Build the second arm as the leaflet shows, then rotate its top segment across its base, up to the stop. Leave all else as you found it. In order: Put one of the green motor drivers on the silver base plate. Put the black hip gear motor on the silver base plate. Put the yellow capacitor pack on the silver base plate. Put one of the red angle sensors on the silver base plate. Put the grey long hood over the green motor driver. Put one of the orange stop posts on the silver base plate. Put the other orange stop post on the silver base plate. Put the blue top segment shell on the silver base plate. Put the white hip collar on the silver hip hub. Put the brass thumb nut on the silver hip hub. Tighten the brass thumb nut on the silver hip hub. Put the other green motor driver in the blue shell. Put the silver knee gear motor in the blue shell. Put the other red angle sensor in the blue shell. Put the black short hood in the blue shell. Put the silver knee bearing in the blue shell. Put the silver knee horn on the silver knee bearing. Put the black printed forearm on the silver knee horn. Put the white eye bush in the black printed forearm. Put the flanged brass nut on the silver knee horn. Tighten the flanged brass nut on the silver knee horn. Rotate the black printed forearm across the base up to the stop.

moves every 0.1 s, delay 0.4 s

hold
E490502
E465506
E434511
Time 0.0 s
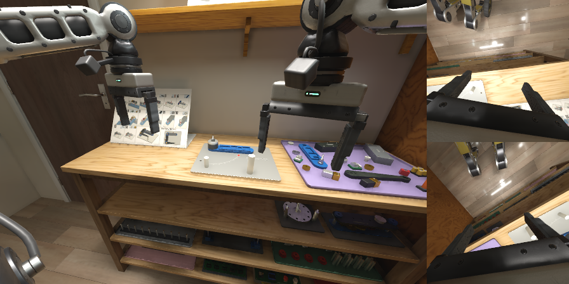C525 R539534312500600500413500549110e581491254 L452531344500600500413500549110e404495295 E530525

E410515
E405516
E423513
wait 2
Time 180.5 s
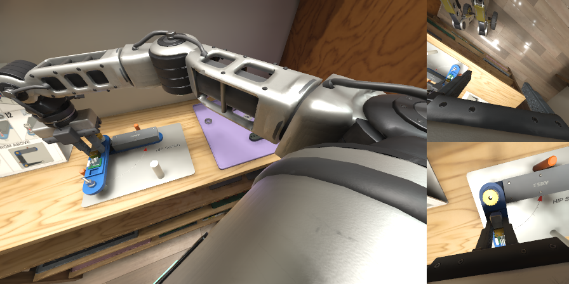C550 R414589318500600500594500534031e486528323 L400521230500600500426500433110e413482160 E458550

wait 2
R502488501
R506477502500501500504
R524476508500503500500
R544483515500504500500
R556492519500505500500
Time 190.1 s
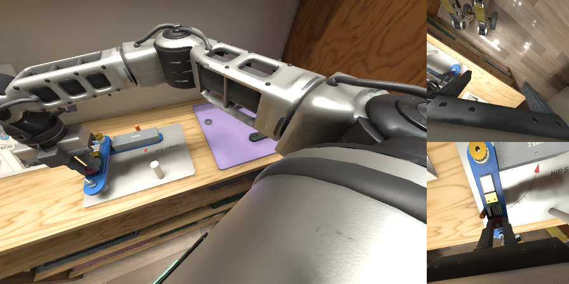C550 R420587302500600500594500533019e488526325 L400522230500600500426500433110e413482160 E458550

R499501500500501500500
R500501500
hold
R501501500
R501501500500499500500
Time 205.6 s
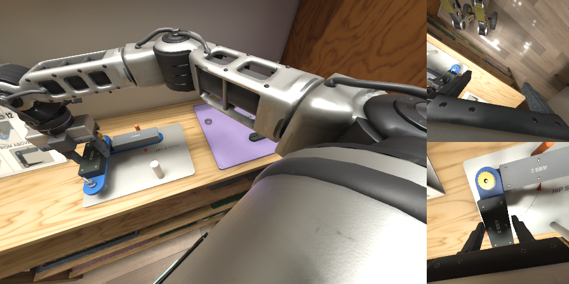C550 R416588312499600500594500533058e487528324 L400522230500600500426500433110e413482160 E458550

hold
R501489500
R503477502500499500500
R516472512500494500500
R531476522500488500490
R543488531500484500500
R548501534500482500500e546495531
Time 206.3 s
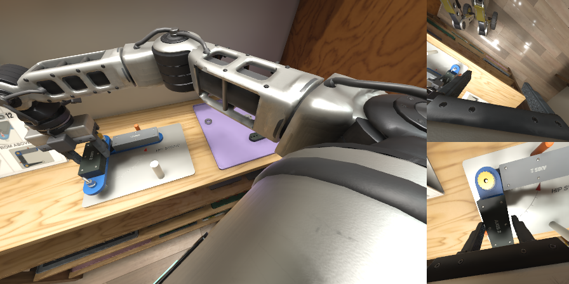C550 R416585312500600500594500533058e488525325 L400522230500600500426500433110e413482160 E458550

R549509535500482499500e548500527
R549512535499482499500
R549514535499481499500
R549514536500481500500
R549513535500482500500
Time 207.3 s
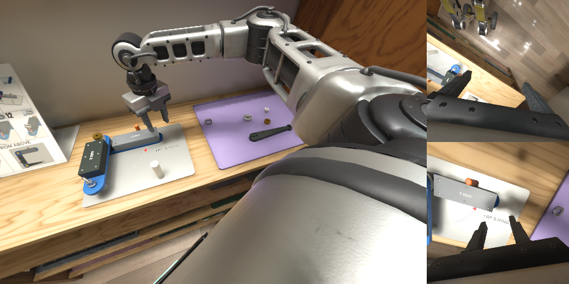C550 R462586345499600500559500581048e537526347 L400522230500600500426500433110e413482160 E458550

R544518531500483499500e532502494
R537521527500485500500
R523521517500491500500
R510518507
R502510501501499500500
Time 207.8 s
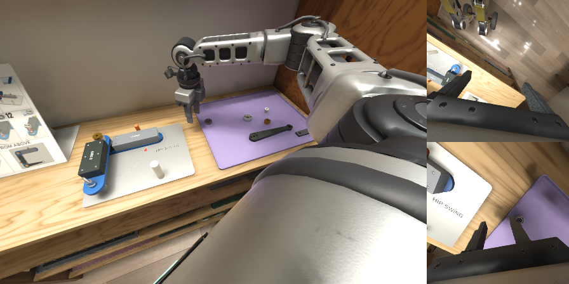C550 R488593364500600500530500596048e558528345 L400522230500600500426500433110e413482160 E458550

R500503500
hold
hold
R499500500
hold
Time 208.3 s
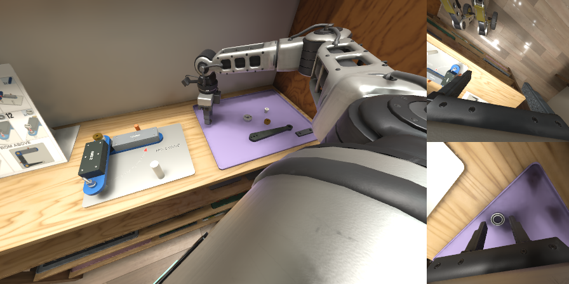C550 R496602370500600500518500598048e562531344 L400522230500600500426500433110e413482160 E458550

hold
hold
R499505500
R499510500
R499511501
R499508501
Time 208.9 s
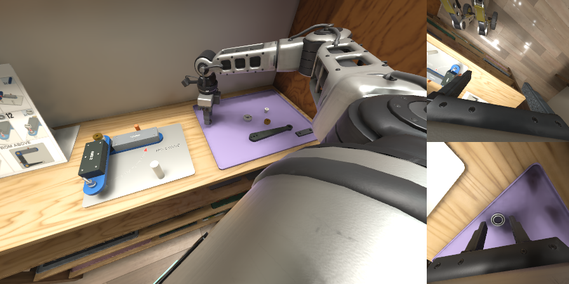C550 R496602370500600500518500598048e562531344 L400522230500600500426500433110e413482160 E458550

R500504500
hold
hold
R500500500500500500460
R500500500500500500460
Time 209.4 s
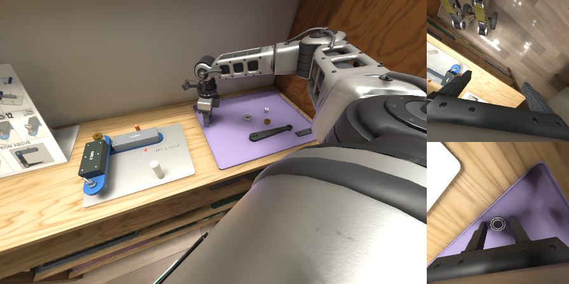C550 R496606370500600500518500598048e561532344 L400522230500600500426500433110e413482160 E458550

R500500500500500500460
R500500500500500500490
R500500500500500500490
R500500500500500500490
hold
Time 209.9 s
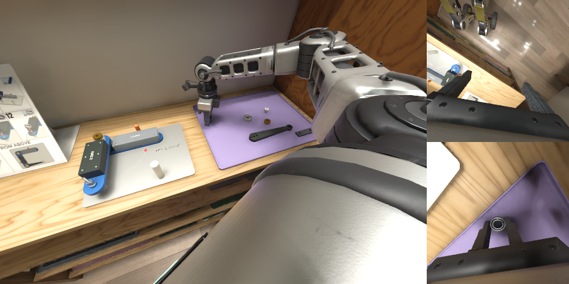C550 R496606370500600501518500598031e561532344 L400522230500600500426500433110e413482160 E458550

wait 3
R496490496500501500500
R491480491500503500500
R479477478500507500500
R467480466499511500500
R460482459500514499500
R458483457500515500500e466492506
R458485456500514500500e462490503
R459485456499514500500
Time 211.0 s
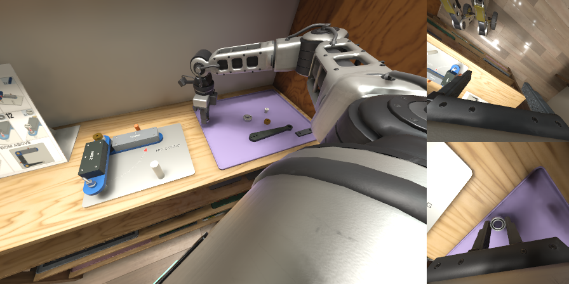C550 R489598363500600500525500597031e557530345 L400522230500600500426500433110e413482160 E458550

R458485456499515500500
R458485456500515500500
R458485456500514500500
R458485456500514501500
R458485456500515501500
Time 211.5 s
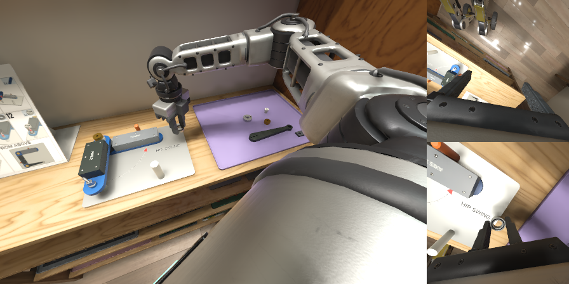C550 R467590340500600500550500587031e536526347 L400522230500600500426500433110e413482160 E458550

R458484456500515500500
R458484456500515500500
R459486456500514501500
R460491458500513501500
R464497463500512501500
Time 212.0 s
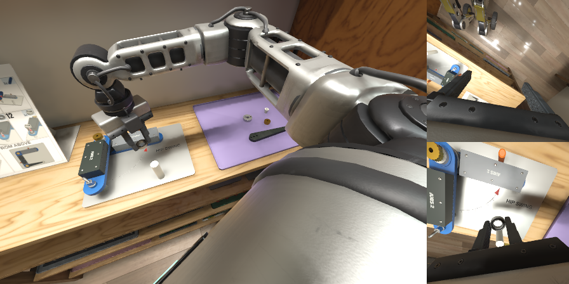C550 R445582316500600500571500570031e509523340 L400522230500600500426500433110e413482160 E458550

R477506476500508500500
R490513490500504500500
R498511499
hold
hold
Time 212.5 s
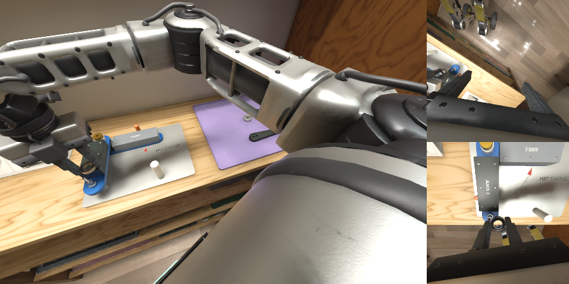C550 R424577294500600500586499551031e488522325 L400522230500600500426500433110e413482160 E458550

hold
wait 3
R500510500
R500519500
R500522500
R500518500500500501500
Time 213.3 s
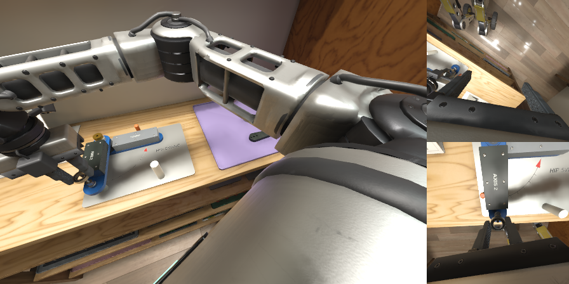C550 R423580293501600500587499549031e488523324 L400522230500600500426500433110e413482160 E458550

R500511501
R500504501
R499502500
hold
hold
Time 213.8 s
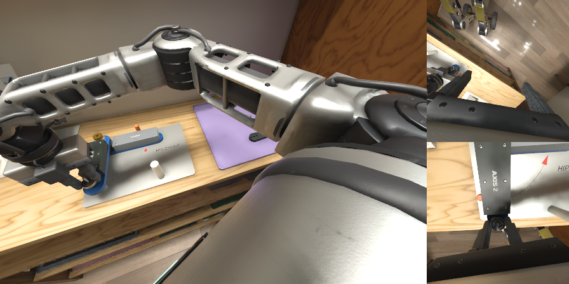C550 R423589293500600500587500549031e488528325 L400522230500600500426500433110e413482160 E458550

R500501500
R501501500
R501501500
R500501500
R500502500
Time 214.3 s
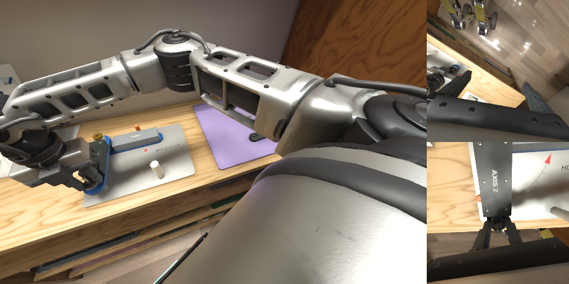C550 R423590293500600500587500549031e487528324 L400522230500600500426500433110e413482160 E458550

hold
hold
hold
R500502500
R500504500
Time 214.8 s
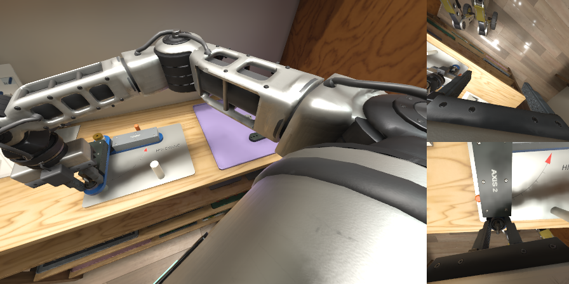C550 R423591293500600500587500549031e488528325 L400522230500600500426500433110e413482160 E458550

hold
hold
R500502500500500500510
R500501500
R500500500
hold
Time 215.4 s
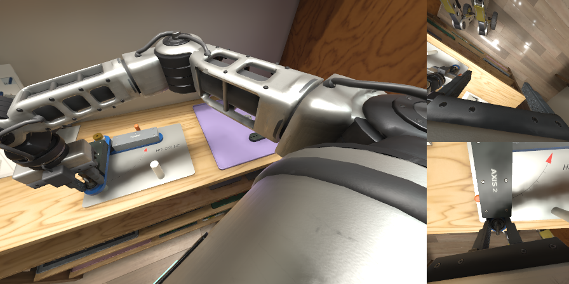C550 R423591293500600500587500549031e487529325 L400522230500600500426500433110e413482160 E458550

hold
hold
hold
hold
R500495500
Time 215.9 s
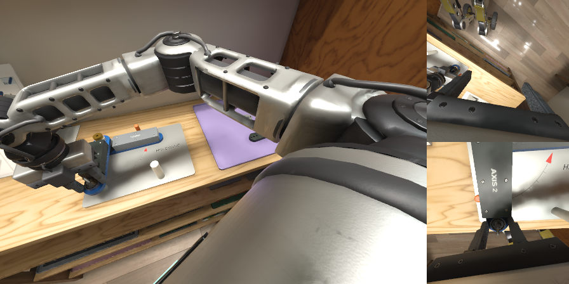C550 R423591293500600500587500549041e488529325 L400522230500600500426500433110e413482160 E458550

R500490500500500500478
R500492500
hold
hold
hold
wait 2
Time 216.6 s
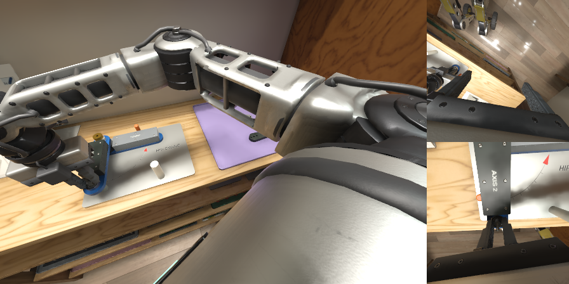C550 R423588293500600500587500549019e488527325 L400522230500600500426500433110e413482160 E458550

R500503500
R500506500
R500505500
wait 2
R500506500
R500508500
R500511500
R500513500
R500513500
hold
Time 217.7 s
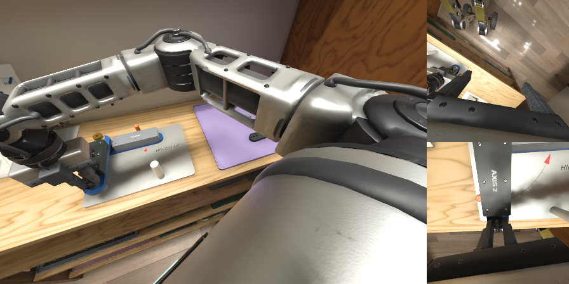C550 R423590293499600500587500549019e487528325 L400522230500600500426500433110e413482160 E458550

hold
R500506500
R500499500
R500488500e500490500
R501473501500500500535
R508458505
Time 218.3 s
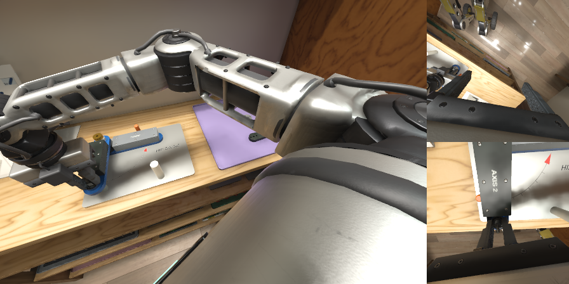C550 R423590293500600500587500549019e487528325 L400522230500600500426500433110e413482160 E458550

R518451512500501500500
R532459523500503500500
R544473531500503500500
R551487536499504500500
R553497538499504499500
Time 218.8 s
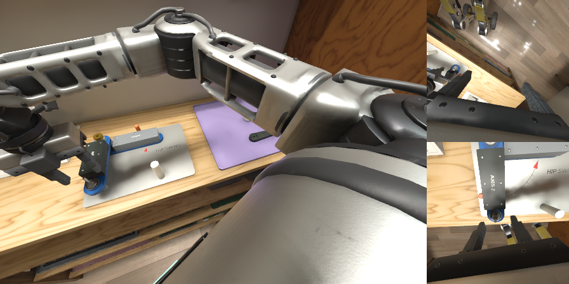C550 R426574296500600500587500549054e491519328 L400522230500600500426500433110e413482160 E458550

R554504538500504499500
R554509538500504499500
R553513537500504499500
R553515537500504499500
R553516537500504499500
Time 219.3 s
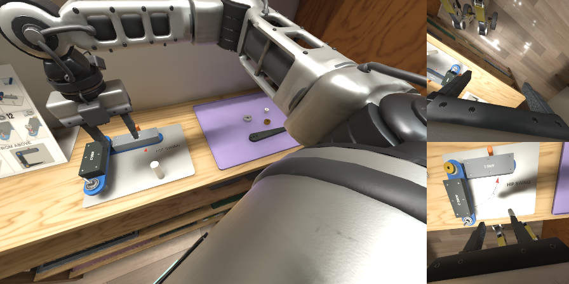C550 R449567312499600500590501543054e513516340 L400522230500600500426500433110e413482160 E458550

R552517537500504499500
R552518536500504499500
R552517536500504500500
R552516537500504500500
R551516537500503499500
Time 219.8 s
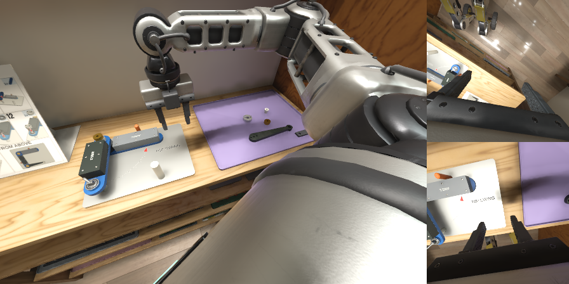C550 R481575334500600500593500535054e552523346 L400522230500600500426500433110e413482160 E458550

R551517536500503499500
R552517536500504500500
R552516537501504500500
R551516537501504499500
R548519534500504499500
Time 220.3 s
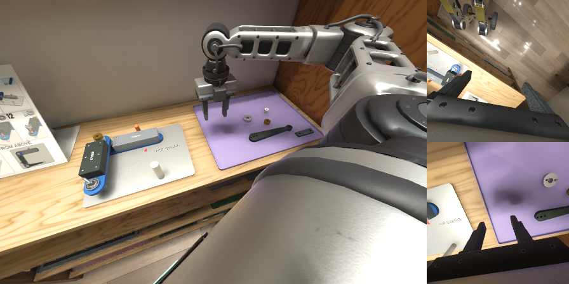C550 R508584354500600500596500529054e579528337 L400522230500600500426500433110e413482160 E458550

R543521530500503500500
R528521519501502500500
R512519509
R502511503
R500504500500500500500
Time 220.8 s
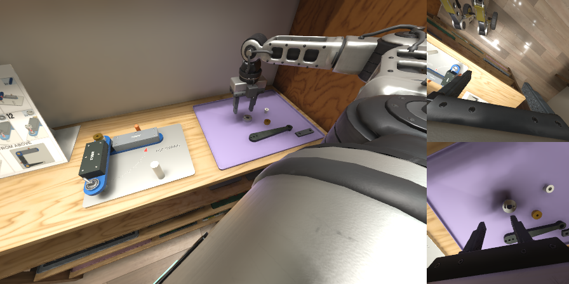C550 R533592371500600499597500523054e589529329 L400522230500600500426500433110e413482160 E458550

hold
hold
hold
hold
hold
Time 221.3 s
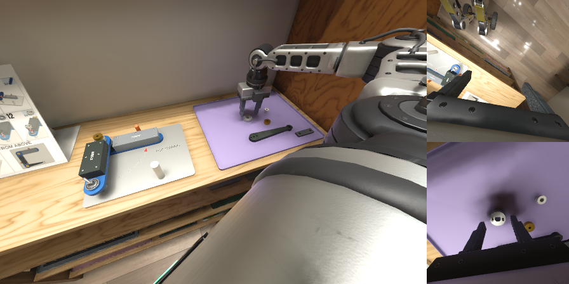C550 R538599375500600500598500522054e591529328 L400522230500600500426500433110e413482160 E458550

R499507500500498500500
R499515500500497500500
R500518500
R501515500500499500500
R500508500
R500503500
hold
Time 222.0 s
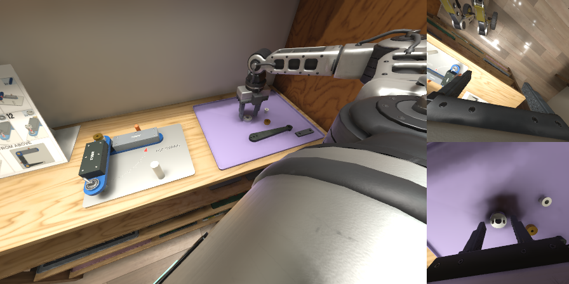C550 R538604375500600500597500524054e590530329 L400522230500600500426500433110e413482160 E458550

R500500500500500500460
R500500500500500500460
R500500500500500500460
R500500500500500500490
R500500500500500500490
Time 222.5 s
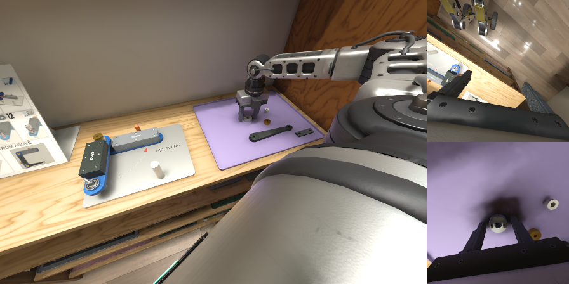C550 R538606375500600500597500525046e590530329 L400522230500600500426500433110e413482160 E458550

R500500500500500500490
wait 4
R497490498500497500500
R491480494500493500500
R478477485500482500500
R465481475500471500500
R455484469500463500500
R452487466500459500500
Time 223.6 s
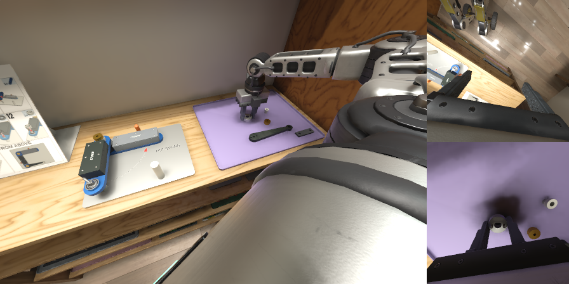C550 R536602374500600500595500530036e590530329 L400522230500600500426500433110e413482160 E458550

R451488465500458500500
R451489465499458500500e469499520
R450488465499458500500
R450488465500458500500
R450488465500458500500
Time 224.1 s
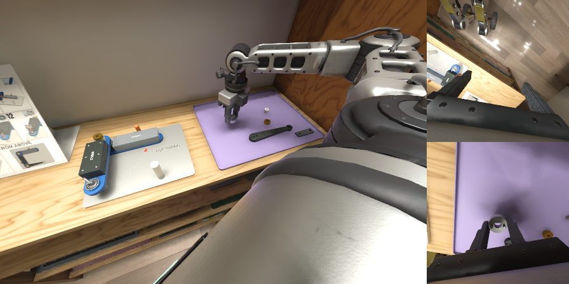C550 R513594357500600501556499583036e582530335 L400522230500600500426500433110e413482160 E458550

R450488465500458500500
R450488465499458500500e447495512 Le501500500
R450488465499459500500
R451488466500459500500
R451488465500458501500
